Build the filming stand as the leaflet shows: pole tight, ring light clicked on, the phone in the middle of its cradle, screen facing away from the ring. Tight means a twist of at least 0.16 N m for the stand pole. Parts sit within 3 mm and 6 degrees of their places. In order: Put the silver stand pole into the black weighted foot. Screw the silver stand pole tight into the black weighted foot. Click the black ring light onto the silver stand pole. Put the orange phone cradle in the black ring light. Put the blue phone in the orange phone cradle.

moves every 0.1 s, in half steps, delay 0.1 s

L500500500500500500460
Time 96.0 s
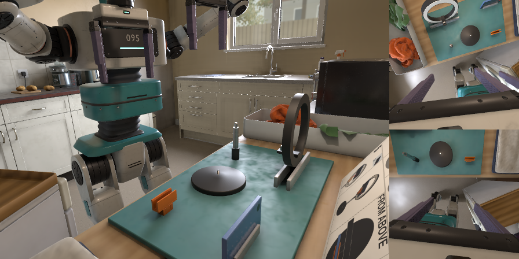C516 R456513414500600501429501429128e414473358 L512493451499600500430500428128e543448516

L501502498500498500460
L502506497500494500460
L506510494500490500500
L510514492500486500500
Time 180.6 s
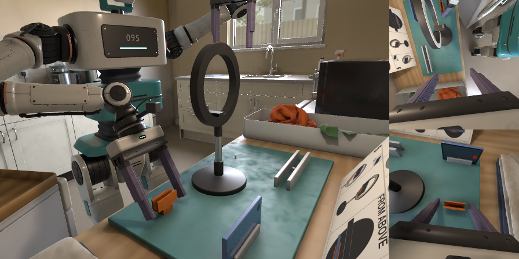C516 R484579364541587471441501419090e386510357 L530494444500600500419500558100e544450514

hold
R500500500500500500460
R500500500500500500460
R500500500500500500460
hold
R500500500500500500460
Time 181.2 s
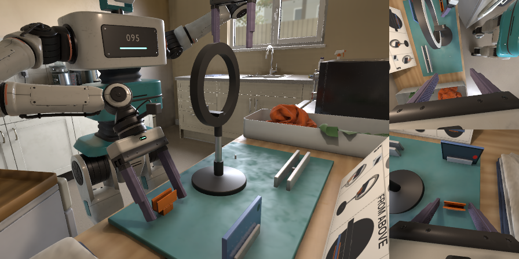C516 R484579364541587471441501419073e386510357 L530494444500600500419500558100e544450514

R500500500500500500460
R500500500500500500490
R500500500500500500490
R500500500500500500490
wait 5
R500492500
R498484499
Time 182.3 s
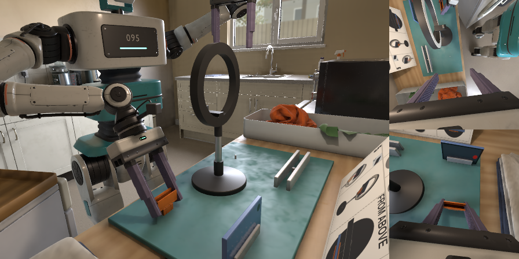C516 R484578364541587471441501419059e386510357 L530494444500600500419500558100e544450514

R497472501
R497462501
R501452503e503474492
R502444504
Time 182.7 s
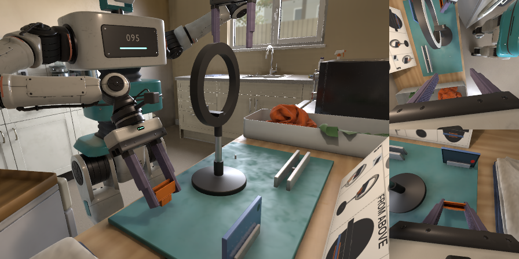C516 R483570364541586471441501419059e386506356 L530494444500600500419500558100e544450514

R502436511
R504430519
R504430524
R505434527
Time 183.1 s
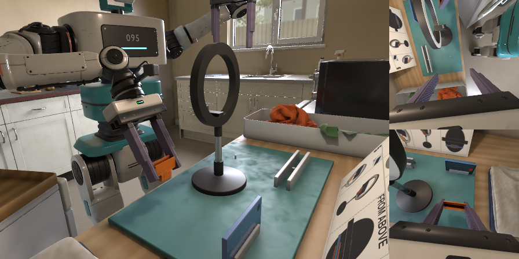C516 R484556368541587471441501419059e389501355 L530494444500600500419500558100e544450514

R505434529
R505436529
R506436528
R506436525
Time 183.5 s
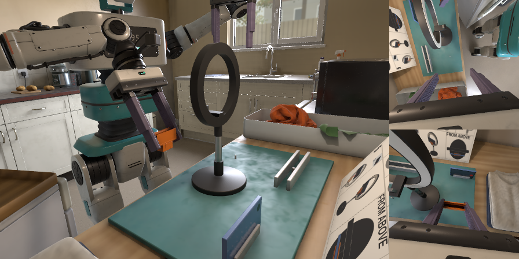C516 R485542374541586471441501419059e395495354 L530494444500600500419500558100e544450514

R503434525
R503434528
R510440532
R521448537
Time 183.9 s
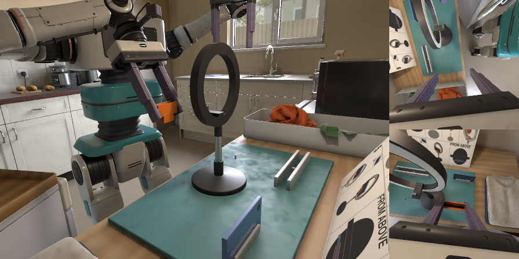C516 R486528380541587471441501419059e402488354 L530494444500600500419500558100e544450514

R533462545
R542474550
R547482553e568456524
R548484552e563452528
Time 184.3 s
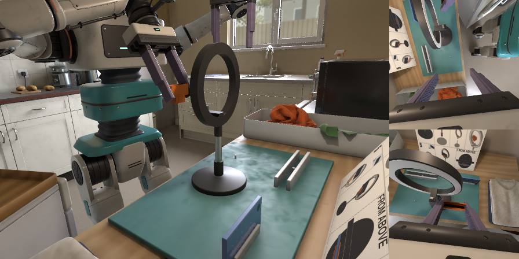C516 R495521391540587471441501420059e417481358 L530494444500600500419500558100e544450514

R549488545
R549494538
R546502529
R540510523
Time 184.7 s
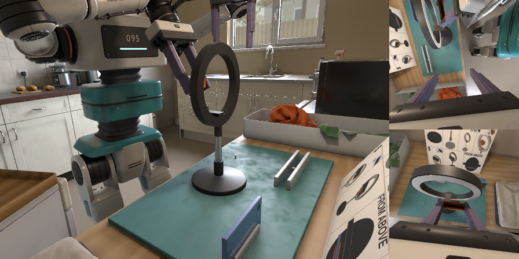C516 R505520399540587471441501420059e429477364 L530494444500600500419500558100e544450514

R527518513
R516522505
R503522502
R499516502
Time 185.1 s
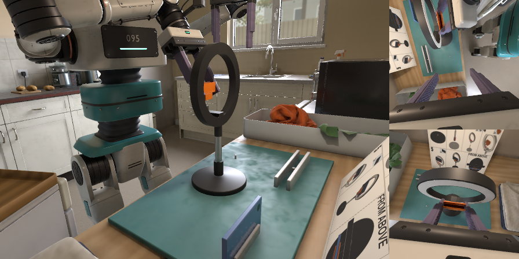C516 R509524401541587471441501419059e432479366 L530494444500600500419500558100e544450514

R499508502
hold
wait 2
R499502497
hold
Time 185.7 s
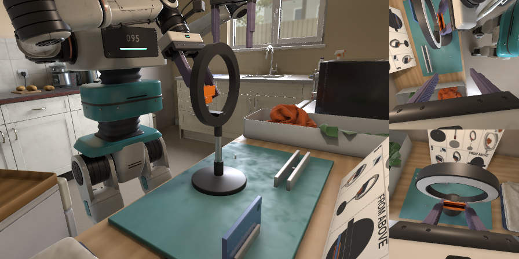C516 R509525401541587471441501419059e432480366 L530494444500600500419500558100e544450514

R500504500
R500506500
R500506500
R499506497
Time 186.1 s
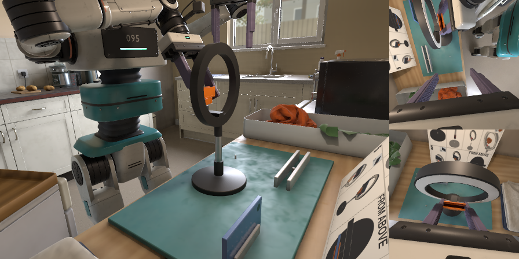C516 R509526401541587471441501419059e432480365 L530494444500600500419500558100e544450514

R499506497
R500506500
R500506500
R500508500
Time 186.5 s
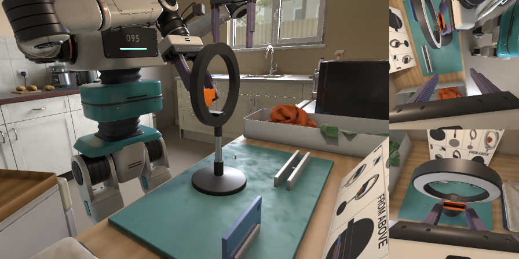C516 R509527401541587471441501419059e432481365 L530494444500600500419500558100e544450514

R498506499
R498504499
R498504499
hold
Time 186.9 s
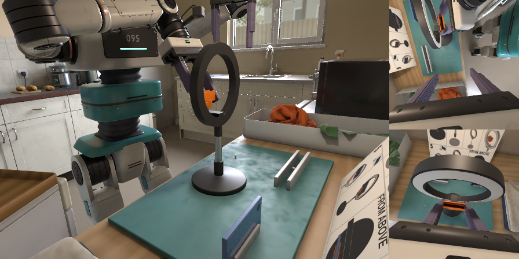C516 R509529401541587471441501419059e432481365 L530494444500600500419500558100e544450514

R501502498
hold
hold
hold
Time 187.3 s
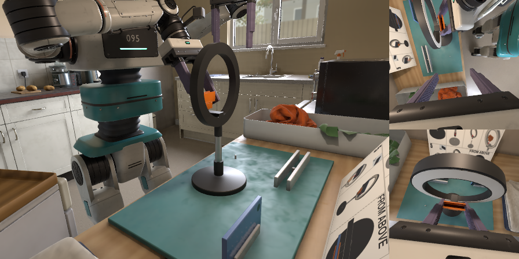C516 R509529401541587471441501419059e432482365 L530494444500600500419500558100e544450514

hold
R498502499
R498504499
R500508500
R500508500
R500506500
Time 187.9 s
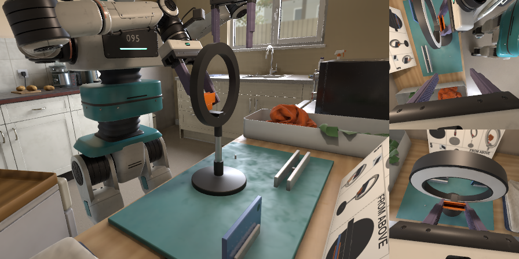C516 R509530401541587471441501419059e432482365 L530494444500600500419500558100e544450514

R500506500
R500508500
hold
R503510499
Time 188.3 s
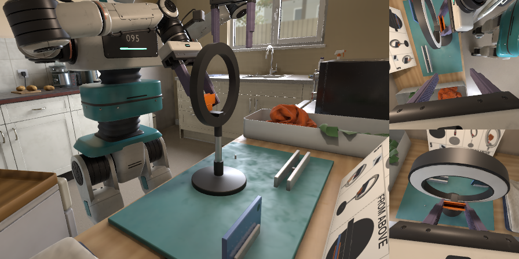C516 R509530401541586471441501419059e432482365 L529493444500600500419500558100e544450514

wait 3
R501508498
hold
R500506500
R500504500
R500500500 L500500500
hold
R500498500
hold
R500498500
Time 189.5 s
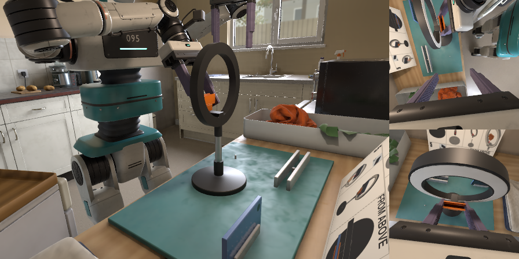C516 R509530401541587471441501419059e432482365 L530494444500600500419500558100e544450514

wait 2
R500498500
R500496500
R500496500
hold
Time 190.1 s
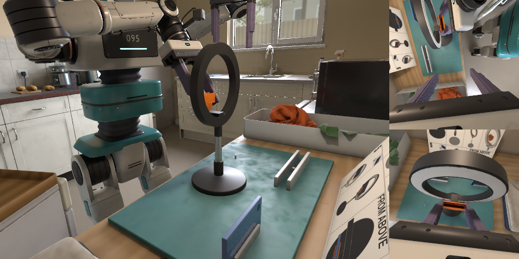C516 R509530401541587471441501419059e432482365 L530494444500600500419500558100e544450514

R500498500
hold
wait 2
R500496500
R500492500
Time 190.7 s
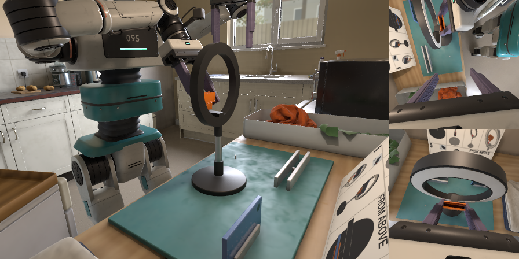C516 R509529401541587471441501419059e432481365 L530494444500600500419500558100e544450514

R500488500
R500488500
R500490500
R500494500
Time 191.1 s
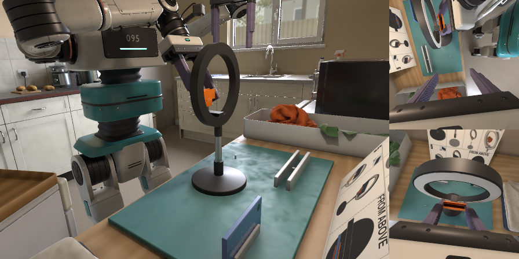C516 R509527401541587471441501419059e432480365 L530494444500600500419500558100e544450514

R500496500
hold
hold
hold
R500504500
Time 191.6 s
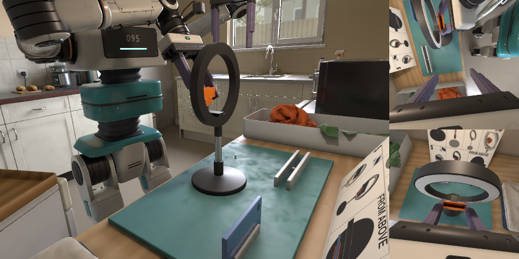C516 R509526401541587471441501419059e432480365 L530494444500600500419500558100e544450514

hold
R500506500
R500506500
R500508500
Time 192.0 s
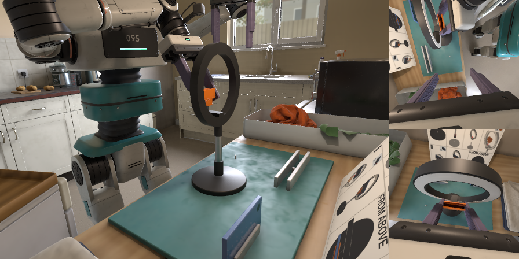C516 R509527401541587471441501419059e432480365 L530494444500600500419500558100e544450514

R500506500
R501504498
R501504498
hold
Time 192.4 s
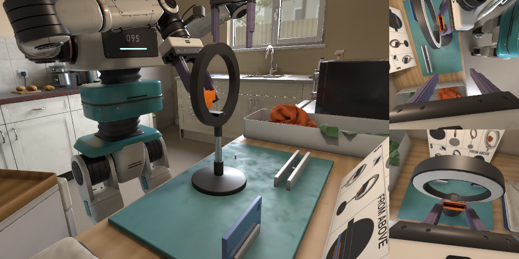C516 R509528401541587471441501419059e432481365 L529494444500600500419500558100e544450514

R500500500
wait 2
R500500500
R500502500
R500506500
R500508500
R500508500
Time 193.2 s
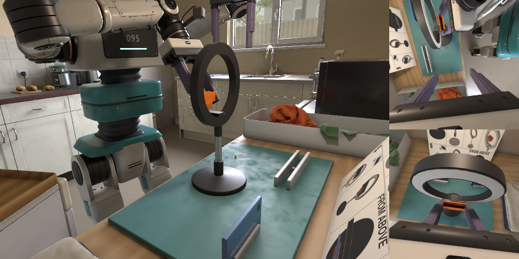C516 R509529401541587471441501419059e432482365 L530494444500600500419500558100e544450514

R502506501
R502506501
R500508500
R501510498
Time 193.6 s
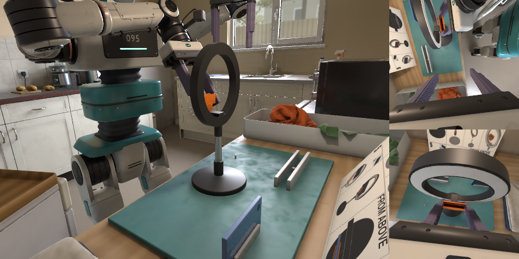C516 R509530401541587471441501419059e432482365 L529493444500600500419500558100e544450514

R501512498
R501514498
hold
R501516498
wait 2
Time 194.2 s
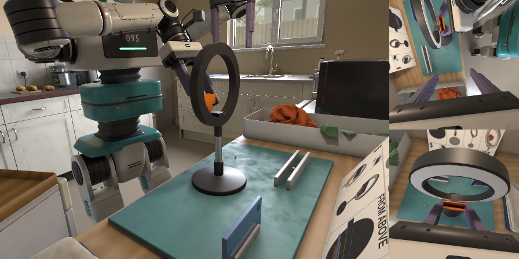C516 R509530401541586471441501419059e432482365 L529493444500600500419500558100e544450514

R501512498
R500510500
R498506499
R498502499
R498500499
R498498499
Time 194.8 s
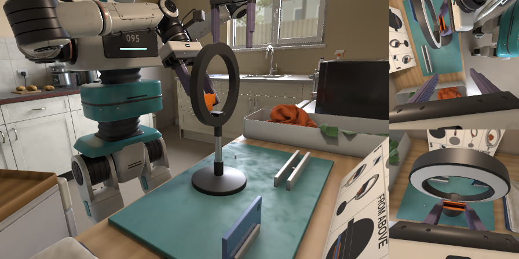C516 R509530401541587471441501419059e432482365 L530494444500600500419500558100e544450514

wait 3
R500500500
R500502500500500500521
hold
hold
